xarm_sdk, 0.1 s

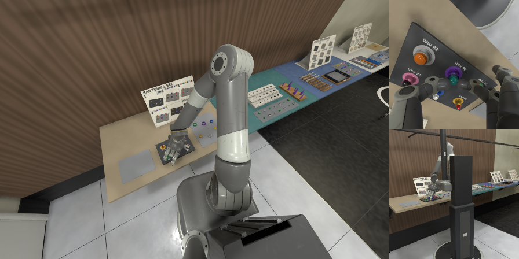R 435 146 41, 10 14 -99, -72 70 2, 11, tips 0 -19 158, 30 95 176, 0 15 160, -30 95 176. Base. Camera 10 137 871, 55 -16 -82, -28 -96 0
arm.set_servo_cartesian([434.6, 145.8, 41.2, 178.8, 9.7, -134.3])
arm.set_gripper_position(63)
arm.move_thumb(0.0, -19.3, 158.0)
arm.move_index(30.3, 94.5, 176.0)
arm.move_middle(0.0, 15.4, 160.4)
arm.move_ring(-30.3, 95.4, 176.2)
base.move(0.0, 0.0, 0.0)

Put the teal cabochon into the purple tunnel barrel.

arm.set_servo_cartesian([433.3, 145.0, 40.5, 179.1, 9.9, -134.2])
arm.set_gripper_position(0)
arm.move_thumb(0.0, -15.4, 155.7)
arm.move_index(30.3, 94.9, 175.9)
arm.move_middle(0.0, 9.6, 157.7)
arm.move_ring(-30.3, 95.3, 176.3)
